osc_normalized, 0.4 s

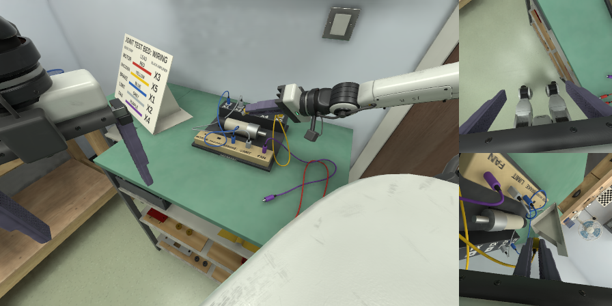R 498 -452 161, 88 23 -42, 16 69 71, 13. L 373 -10 245, 0 0 -100, 0 -100 0, 128. Base. Head -40 44. Camera 133 -53 489, 55 -47 -69, -65 -76 0

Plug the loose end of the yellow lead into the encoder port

[0.069, 0.134, -0.025, -0.345, 0.109, 0.299, 1.00, 0.000, 0.000, 0.000, 0.000, 0.000, 0.000, -1.00, 0.000, 0.000, 0.000, 0.000, 0.000]
